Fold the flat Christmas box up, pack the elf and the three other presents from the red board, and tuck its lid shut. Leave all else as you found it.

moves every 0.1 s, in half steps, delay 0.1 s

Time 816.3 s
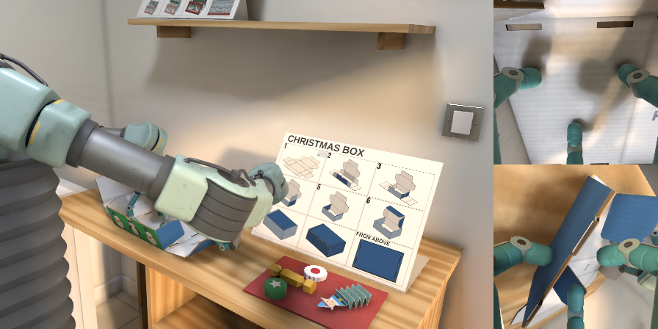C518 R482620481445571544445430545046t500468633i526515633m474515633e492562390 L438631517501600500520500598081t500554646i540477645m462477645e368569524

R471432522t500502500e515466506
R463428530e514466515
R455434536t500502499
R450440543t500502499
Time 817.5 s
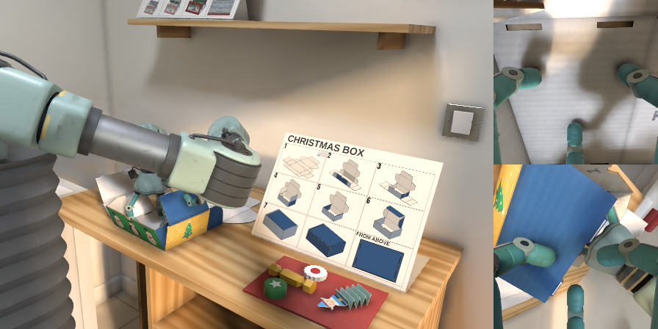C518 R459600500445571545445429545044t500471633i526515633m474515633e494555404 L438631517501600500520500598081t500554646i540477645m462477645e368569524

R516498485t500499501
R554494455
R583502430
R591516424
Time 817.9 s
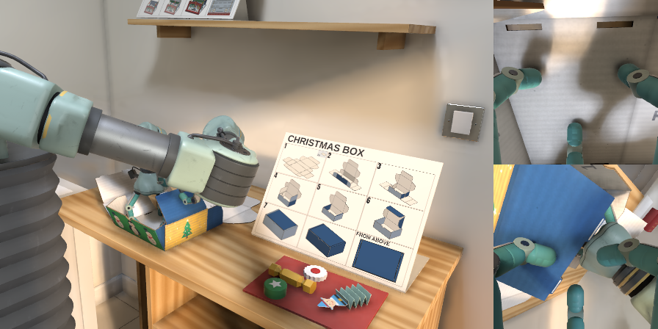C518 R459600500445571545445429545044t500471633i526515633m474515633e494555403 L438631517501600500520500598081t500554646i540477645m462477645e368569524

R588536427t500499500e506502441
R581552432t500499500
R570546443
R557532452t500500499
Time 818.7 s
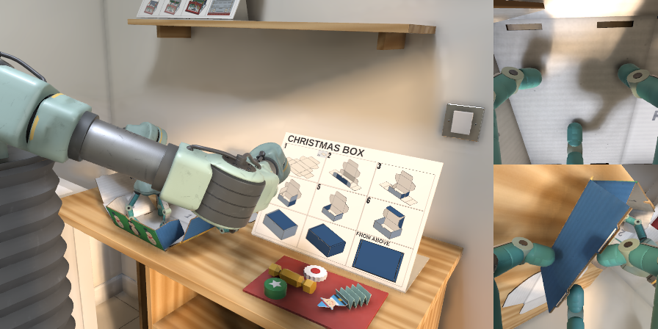C518 R482609481445570545446429545045t500470633i526515633m474515633e495556388 L438631517501600500520500598081t500555646i540477645m462477645e368569524

R510456517
R523420538498500497500t500498501i499500500m501500500
R528418571490502483500t500501499i496498498m504498498
R524450595479502466500t500501500i499499500m501500500
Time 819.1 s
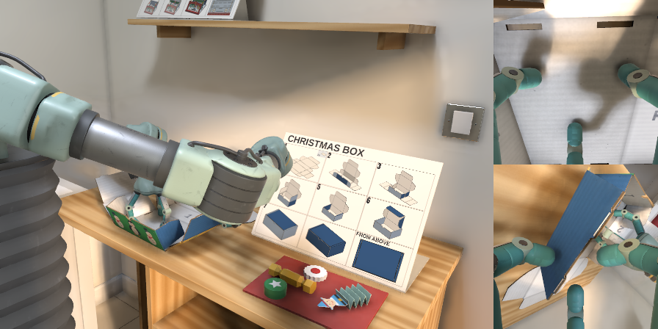C518 R484604483445571545445429545045t500469633i526515633m474515633e496553390 L438631517501600500520500598081t500555646i540477645m462477645e368569524

R517484612471502452500t500502498i496497498m504498498
R513500618468504447500t500501500i501500501m499501501
R508514617466504445500
R501524612467506442500m498501501
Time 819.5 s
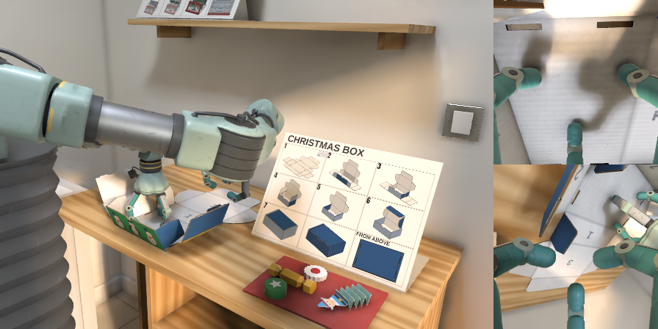C518 R488599500464587534432450554039t500471632i523513632m477514632e495544411 L438631517501600500520500598081t500554646i540477645m462477645e368569524

R484548592467504442500i501501500
R469572568468504444500e418496631
R460600540475504456500e425524596
R464612519486502471500e440546563
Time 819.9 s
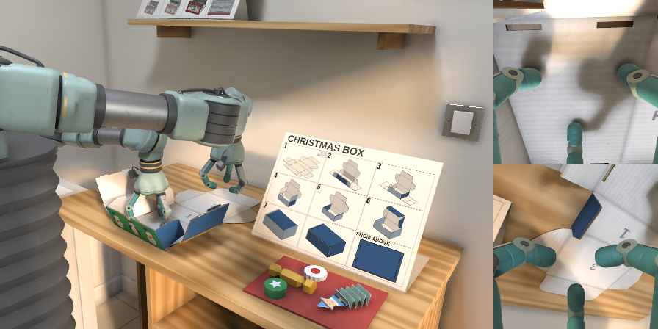C518 R488606516494599516423486562042t500471633i525514633m475515633e484540437 L438631517501600500520500598081t500554646i540477645m462476645e368569524

R475596504
R489568498498500494500
R498544497
R499534498t500505500i496498500m504498500
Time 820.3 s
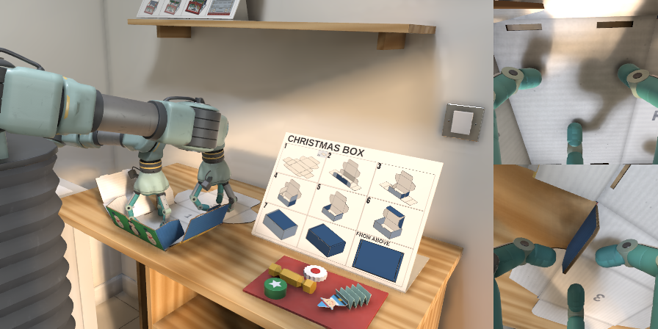C518 R484623519507599509423500563042t500471633i525515633m475515633e476546445 L438631517501600500520500598081t500554646i540477645m462477645e368569525

R499522498t500506500m504497500
Ri496497500m504497500
R499502498t500503500i496497500m504497500
Rt500502500i496497500m504498500
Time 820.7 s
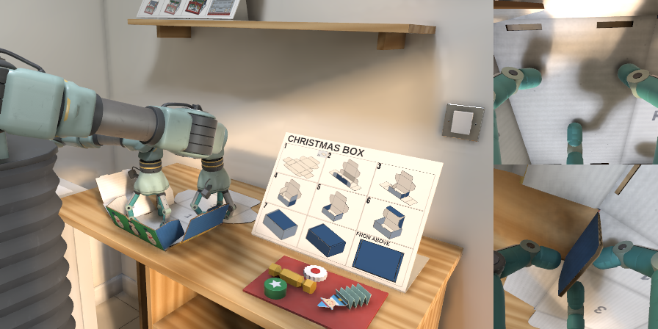C518 R484627519508599509422500563033t500476633i522513633m479512633e475549445 L438631517501600500520500598081t500554646i540477645m462477645e368569525

Rt500503500i496498500m505498500
Rt500503500i496498500m505498500
Rt500504500i496498500m504497500
Rt500504500i496498500m504497500
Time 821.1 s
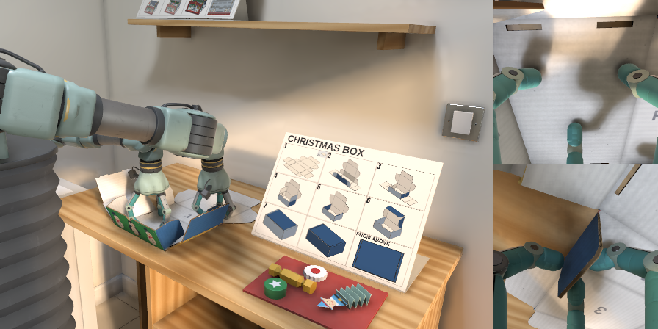C518 R484627519508599509422500563023t500479633i517510633m484510633e475549445 L438631517501600500520500598081t500554646i540477645m462477645e368569525

Rt500504500i496498500m504497500
Rt500504500i496498500m505498500
Rt500504500i496497500m505498500
Rt500505500i496497500m505497500
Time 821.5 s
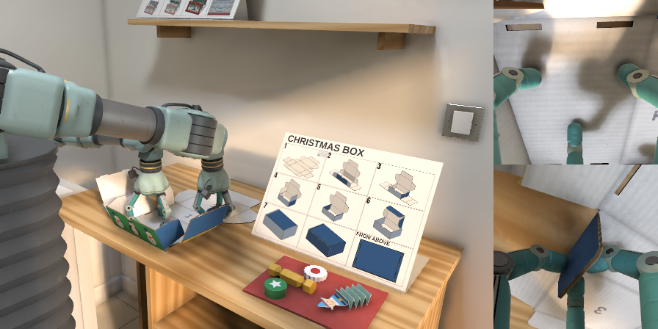C518 R484627519508599509422500563013t500484633i512507633m489506633e475549445 L438631517501600500520500598081t500554646i540477645m462477645e368569525

Rt500505500i495497500m505497500
Rt500502500i495498500m505497500
Rt500499499i495497499m500500499
Rt500505497i495497496m506496495
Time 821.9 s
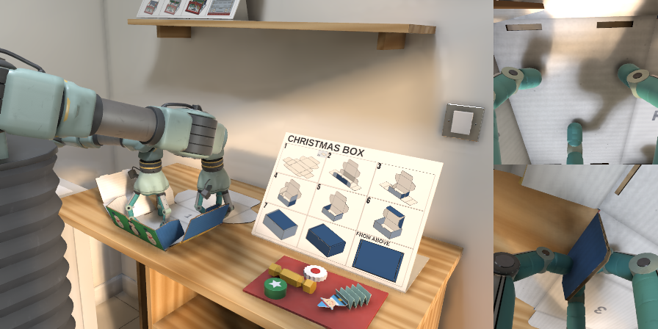C518 R484627519508599509422500563003t500488634i508505634m494504634e475549445 L438631517501600500520500598081t500554646i540477645m462477645e368569525

Rt500513491i485491486m516491485
Rt500520485i478488475m523486475
Rt500520483i476486472m525485471
Rt500520484
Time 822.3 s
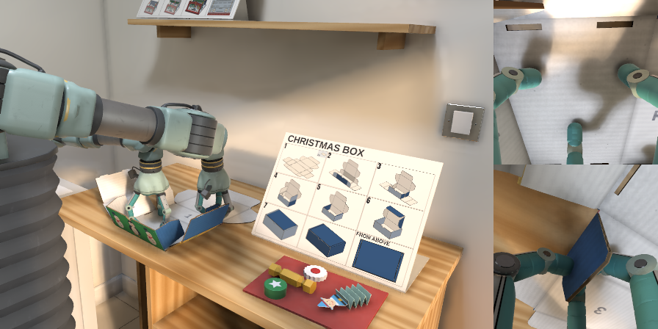C518 R483628519508599509422500563000t500490632i506504632m495504632e475549445 L438631517501600500520500598081t500554646i540477645m462476645e368569525

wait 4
R500496497
hold
hold
hold
R493484488510500493500
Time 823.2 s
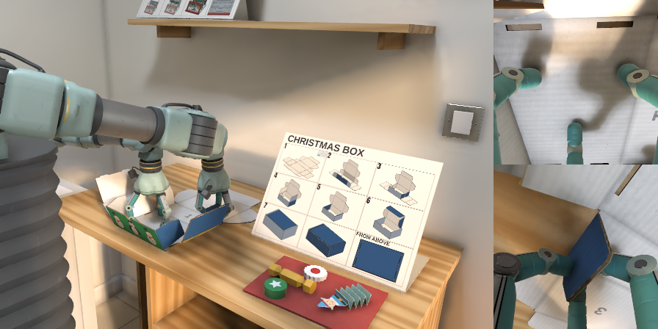C518 R484627518507599509423500563000t500490632i506505632m495505632e475549445 L438631517501600500520500598081t500554646i540477645m462476645e368569525

R485474476516500485500
R476466465523500480500
R472468459523500480500
R466474458524500482500m524484472
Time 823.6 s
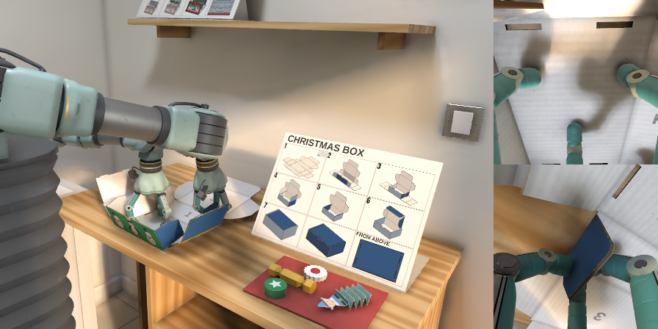C518 R482625516514598517423501563000t500490632i506505633m495505632e481548438 L438631517501600500520500598082t500554646i541477645m461475645e368569525

R462478459524498482500
R457488460524498482500
R457496460521498482500t500520483
R464500472516498488500
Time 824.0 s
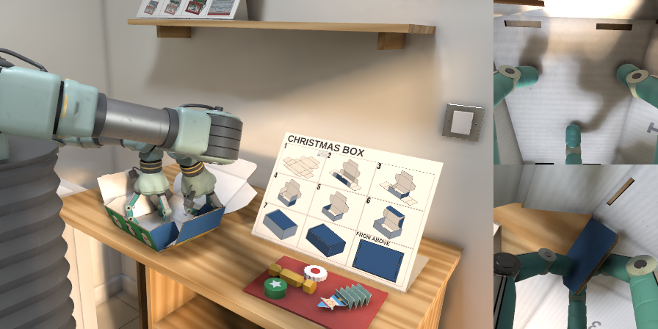C518 R478621509526592531423500564000t500490633i505505633m495505633e487547428 L438631517501600500521500598085t500553646i543476645m460473645e368569524

R474504482
R482506493
hold
hold
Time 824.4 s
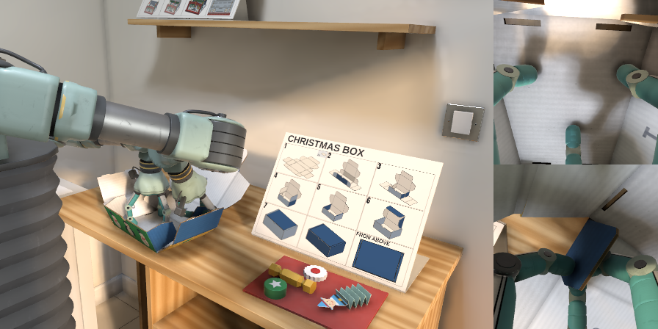C518 R476620506532587538423500564000t500490633i505505633m495505633e489549425 L438631517501600500521500598086t500553646i545475645m459473645e368569524

R482508489500508500500
R477508480502518499500
R470510473502518496500e492514506
R470514470504510495500e494514502
